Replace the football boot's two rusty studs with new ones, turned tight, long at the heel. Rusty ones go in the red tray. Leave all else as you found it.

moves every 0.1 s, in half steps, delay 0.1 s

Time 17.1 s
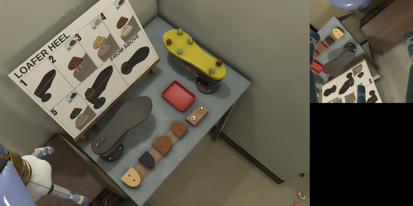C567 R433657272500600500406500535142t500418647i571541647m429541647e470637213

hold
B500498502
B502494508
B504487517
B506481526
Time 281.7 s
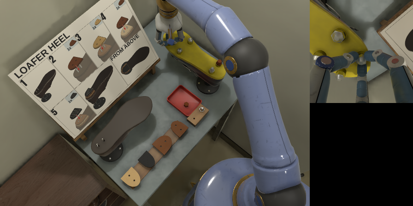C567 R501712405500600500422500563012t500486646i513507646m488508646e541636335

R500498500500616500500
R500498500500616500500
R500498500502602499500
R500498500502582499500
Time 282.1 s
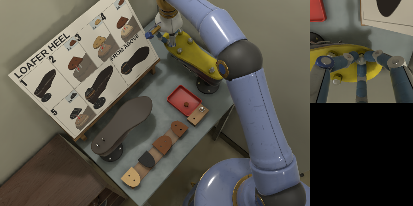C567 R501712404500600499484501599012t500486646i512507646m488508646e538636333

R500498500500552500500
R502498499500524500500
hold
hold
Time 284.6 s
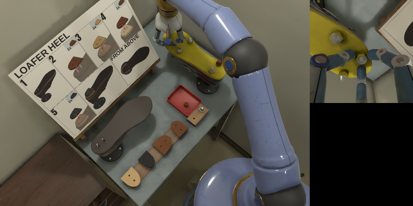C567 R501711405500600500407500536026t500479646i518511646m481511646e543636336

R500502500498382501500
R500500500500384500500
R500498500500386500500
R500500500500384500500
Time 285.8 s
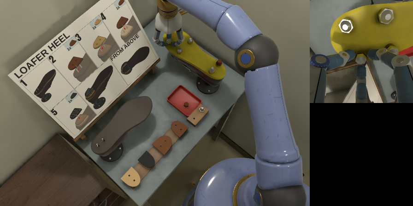C567 R500712404500600500495500400026t500479646i518511646m481511646e549640340

R500500500500500500500t500505500i496498500m503498500
hold
Rt500505500i496498500
Rt500505500i496497500m503498500
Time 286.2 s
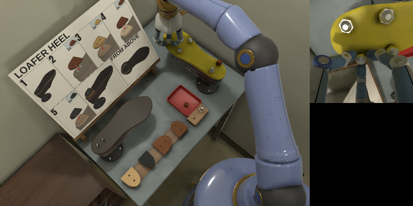C567 R500712404500600500495500400020t500483647i515509647m484510646e549640340

Rt500499500i496497500m503498500
Rt500499500i498499500m503498501
R500500500500512500500i500500499m504498500
R500500500500534500500t500504499i496498498m502499499
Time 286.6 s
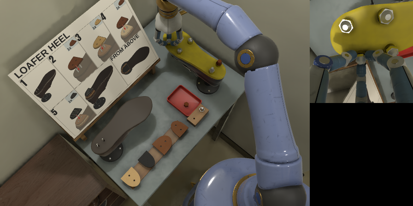C567 R500712404500600500492500400017t500482647i514508647m486508647e549640340

R500500500500564500500t500508497i491495496m506496496
R500500500500592500500t500510496i488493494m509494494
R500500500500610500500t500510496i488493494m510494494
R500498500500616500500t500510495i487493492m511493493
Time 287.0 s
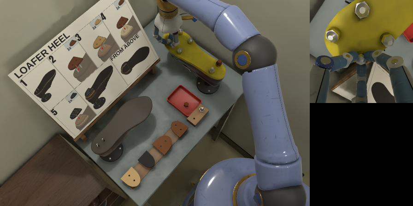C567 R500712404500600500437500422012t500485646i512506646m488508646e547639338

R500498500500618500500i486493492
R500498500500616500500
R500498500500616500500
R502498499499616498500
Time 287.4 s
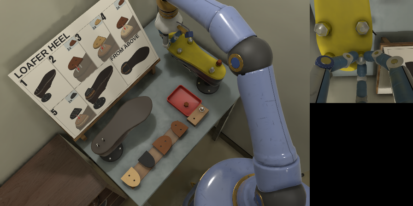C567 R501712405500600500401500485012t500485646i512506646m488508645e545637337

R502498499499616498500
R502498499500616500500e490496495
R502498499500616500500
R502498499500616500500i486494492m510491493
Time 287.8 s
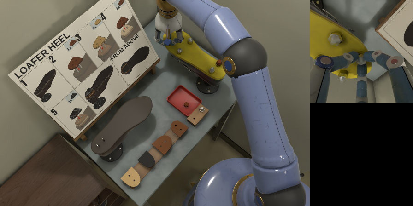C567 R501712405500600500423500563012t500486646i512506646m488508646e541636335

R502498499501614497500
R502498499502614499500
R502498499500604500500
R502498499500582500500
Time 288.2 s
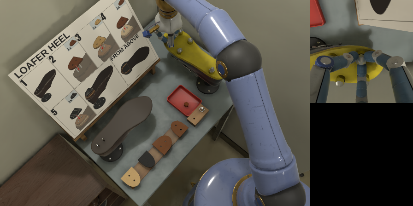C567 R501712404500600500502500600012t500486646i512507646m488508645e537635333

R502498499500552500500
R502498499500524500500
Ri485495492m510492494
hold
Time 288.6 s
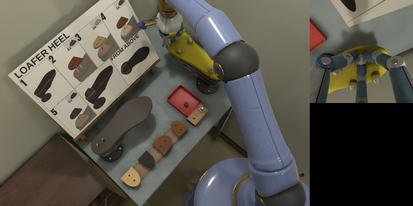C567 R501712404500600499526501596012t500486646i511506646m488508645e536635333

hold
Rt500505498i492497497m505496497
Rt500499500i500499500m501500500
Ri501500500m499500500
Rt500498500i501500500m499501500
Rt500498499i501501499m498501499
Rt500497499i502501499m497501499
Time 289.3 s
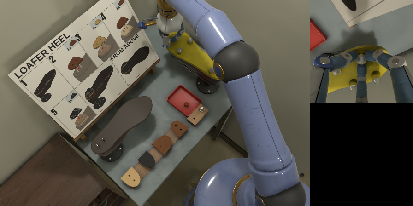C567 R501712404500600500526500597016t500484646i514508647m487509646e536635333

Rt500497500i503502499m497501500
hold
Rt500498501i503502501
Rm498501501
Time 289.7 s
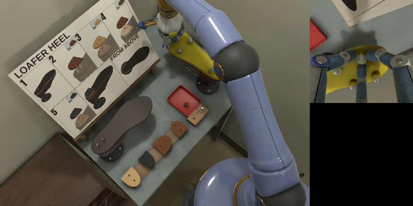C567 R501712404500600499526500597022t500481646i516509646m484510645e536635333

R500498500500488500500
R500498500500466500500t500499500m498501501
R499498498500436500500
R500500500500408500500
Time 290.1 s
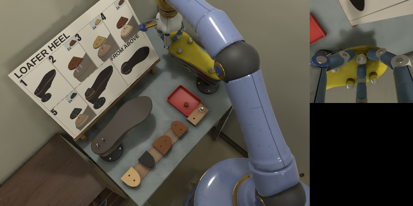C567 R501712404500600500502500600025t500479646i518510646m482511646e537635333

R500500500500390500500m499500500
R500500500500386500500
R500500500500382500500i501501500
R501500502500384500500e522506513
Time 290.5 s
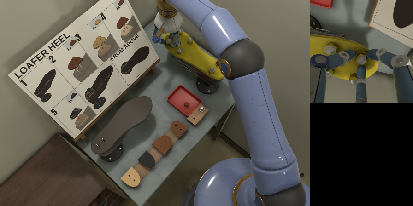C567 R501712404500600500429500570026t500479646i518510647m482511646e540636334

R501500502500384500500
R500500500498384501500
R499500498498384501500
R500500500500384500500
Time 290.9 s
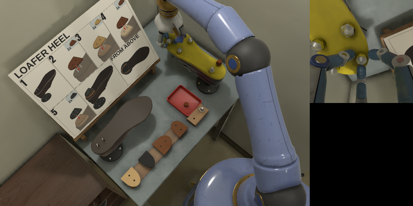C567 R501712405500600499400500494027t500479646i519511647m481511646e544637337

R503500501500384500500
R500500500500386500500
R500500500501386502500
R499498498501384502500
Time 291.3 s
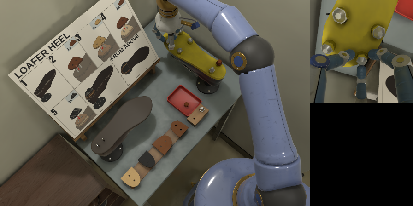C567 R500712405500600500438500422027t500479646i519511647m481511646e547639338

R500498500500396500500
R500498500500420500500
R500500500500448500500
R502500499500476500500
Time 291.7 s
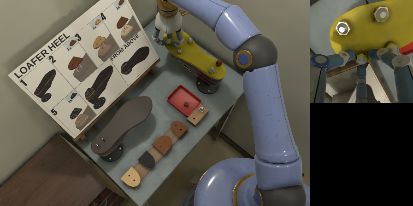C567 R501711404500600500493500400027t500479646i519511647m481511646e549640339

hold
hold
hold
Rt500504500i496497500m504498500
hold
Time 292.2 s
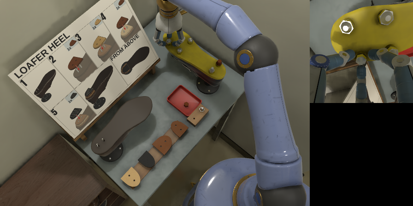C567 R501712404500600500495500400026t500480646i518511647m482510646e549640339

Rt500504500i496497500m504498500
Rt500504500i495497500m504497500
Rt500504500m504497500
Rt500504500i495498500m500499500
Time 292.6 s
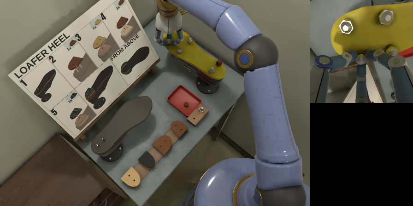C567 R501711404500600500495500400016t500484647i514508647m486508647e549640339

R500500500500512500500t500502499i497498498m504498498
R500500500500534500500t500506497i492495495m509495495
R497500499500564500500t500509495i488493492m513493492e497500499
R498500501500592500500t500507496i490495494m510493494
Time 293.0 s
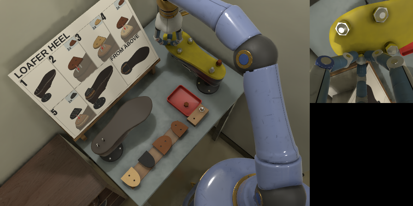C567 R501712404500600500479500402013t500485646i513506646m487508646e549639339

R500498500500610500500t500508496i488496494m509493495
R500498500500616500500t500509496i486495493m510491494
R500498500500616500500
R500498500500618500500i485495492
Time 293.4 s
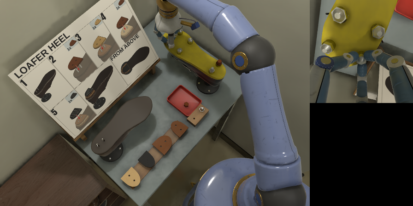C567 R501712405500600500411500455012t500486646i513506646m488508646e546638338

R500498500500614500500t500509495m510491493
R500498500499614498500
R500498500499616498500
R500498500500616500500
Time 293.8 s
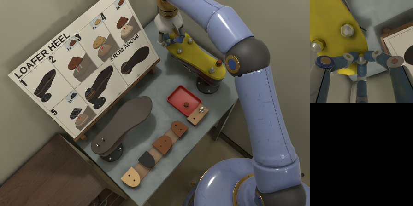C567 R501712405500600499407501536012t500486646i512506646m488508646e542637336

R500498500502616499500
R500498500500616500500
R502498499500616500500
R502498499500616500500i486496493m510490494
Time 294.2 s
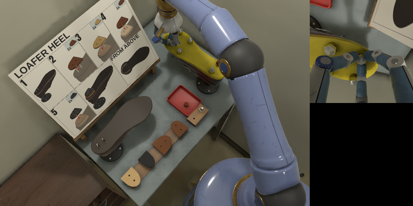C567 R501712405500600500455500589012t500486646i512506646m488508646e539636334

R502498499500602500500
R502498499500582500500e495498496
R502498499500552500500
R502498499500524500500
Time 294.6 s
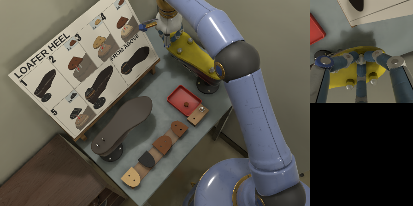C567 R501712404500600499523501597012t500486646i512506646m488507646e537635333

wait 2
Rt500507497i490496495m508493495
Rt500502499i496499499m503498499
Rt500499500i501500500m499500500
Rt500499500i501501500m499501500
Rt500498500i501501500m498501500
Rt500498500i501501500m498501500
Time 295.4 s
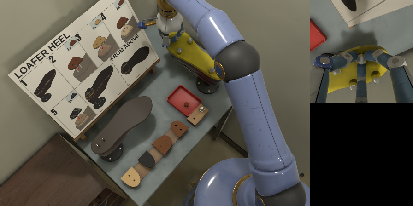C567 R501712404500600500526500597017t500484646i515508647m486509646e537635333

Rt500496500i502502499m497501500
Rt500498500i502502499m497501500
hold
Rt500499500i502501500m498501500
R500500500500496500500t500498500
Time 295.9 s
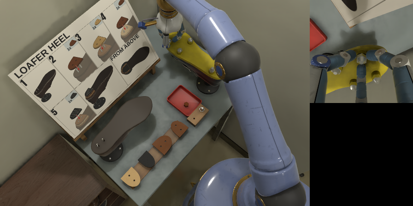C567 R501712404500600500526500597022t500481646i516509646m483510646e537635333

R500500500500476500500i502501500
R500498500500452500500i501501500
R500498500500422500500
R500500500500398500500i501501501
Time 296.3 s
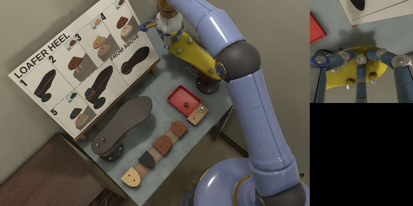C567 R501712404500600500509500600025t500479646i518510646m482510646e538635333

R500500500500386500500
R500498500500384500500m499500500
R500498500500382500500
R500500500500384500500
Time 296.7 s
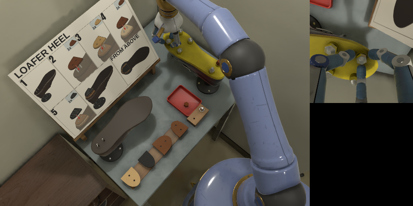C567 R501711405500600500437500578026t500479646i519511647m482510646e540636334

R500500500500384500500
R500500500500384500500
R500500500500384500500
R500500500500384500500e522508513
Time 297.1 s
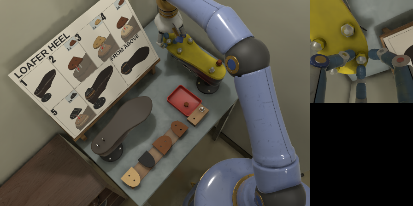C567 R501711405500600500400500494027t500479646i519511647m481510646e544637336

R500500500498384501500
R500500500498386501500
R499500498500384500500
R500500500501388502500
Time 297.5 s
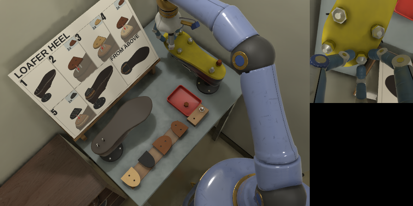C567 R500712405500600499430499429027t500479646i519511647m481510646e547639339

R500500500501408502500
R500500500500432500500
R500498500500462500500
hold
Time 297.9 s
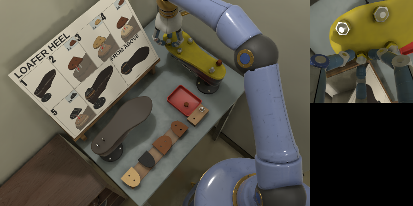C567 R500712404500600500489500401027t500479646i519511647m481510646e549640340

hold
hold
Rt500504501i495497500m504498500
hold
Rt500504500m504498500
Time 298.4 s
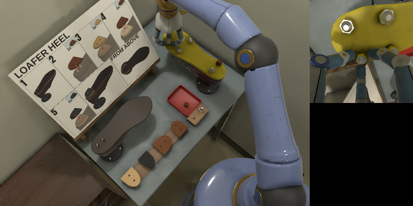C567 R500711404500600499495499400023t500481647i517510647m483510646e549640340

Rt500506500i495497500m504498500
Ri495497500m504498500
Rt500501500i497498500m504498500
R499500498500512500500t500503498i495497497m504498498
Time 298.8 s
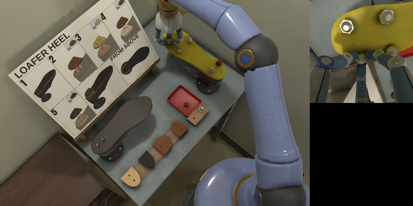C567 R500711404500600499495499400016t500485647i514508648m486508647e549640340

R499502498500534500500t500509495i489493493m510495494
R500502500500564500500t500513493i485491490m514492491
R500500500500592500500t500511495i487494493m511493494
R500500500500610500500t500511495i485494492m511492493
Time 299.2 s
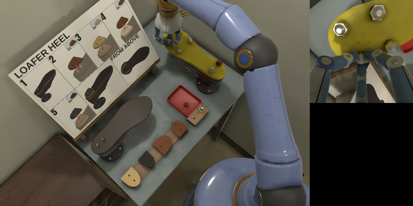C567 R500712404500600500463500407012t500486646i513506646m488508646e548639339

R500498500499616498500t500512494i484493491m512491492
R500498500499616498500t500513494i483493491m513490492
R500498500500614500500
R502498499502616499500i483493490e491494494
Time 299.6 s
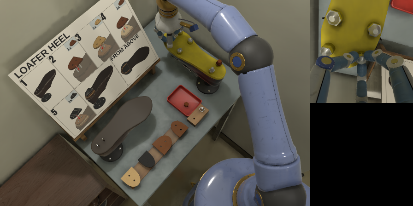C567 R501712405500600499407500464012t500486646i513506646m488508646e544637337

R500498500500616500500
R500498500500616500500
R500498500500616500500i482494490m512488491
R499498498500616500500m510487492
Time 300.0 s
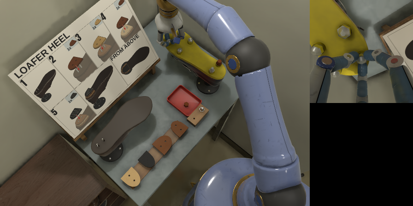C567 R501712405500600500411500545012t500487646i514504646m490509645e542636335

R499498498500616500500i480497490m508486492
R499498498500618500500
R497498499500618500500i478501490m506482492
R504500502500462500500i481504492m506478491
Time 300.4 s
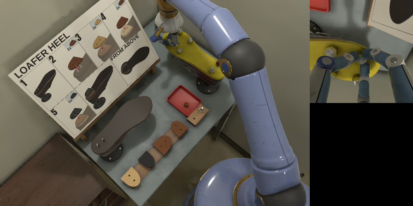C567 R501712404500600499463500593012t500487646i513501645m491513645e539636334

R505498501500412500500i482507493
Ri483508494m507477491
hold
hold
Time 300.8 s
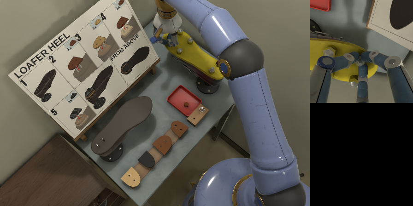C567 R500712404500600499448500585010t500487646i509503645m487511646e539636334

R503500501
hold
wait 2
R500500500
Rt500512493i486505494
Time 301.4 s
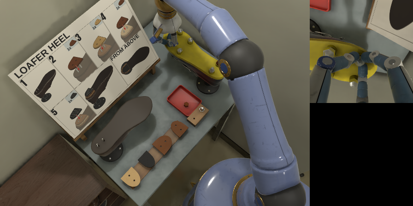C567 R500712404500600500448500586010t500487646i508503645m486511646e539636334

hold
R503500501
Rt500509495i493500496m512487492
Rt500503499i497501499m503494498
Rt500499500i500501500m499500500
Rt500499500i500501500m498500500
Rt500498500i501502500m498500500
Rt500498500i502502500m498500500
Rt500494500i506505500m495501500
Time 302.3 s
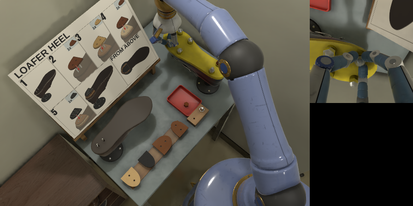C567 R500712404500600500448500586015t500485646i511504645m485512647e539636334

Ri508507501m494501500
Rm496500500
Rm499499500
Rt500499500m502498500
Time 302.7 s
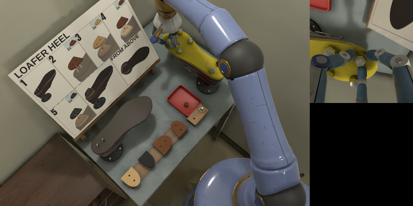C567 R500712404500600500448501586027t500479646i517509646m480513647e539636334

R508500505m502498500
R513500511500496500500
R511500510500476500500
R505500504500452500500
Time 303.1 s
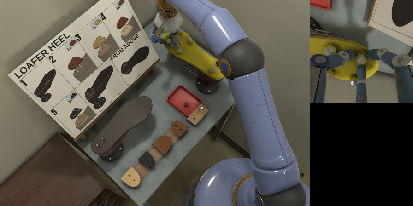C567 R502712405500600499448501585027t500479646i519511646m481511647e540636335

R502500499500422500500
R502500499500398500500
R500500500500388500500
R498500501501390502500
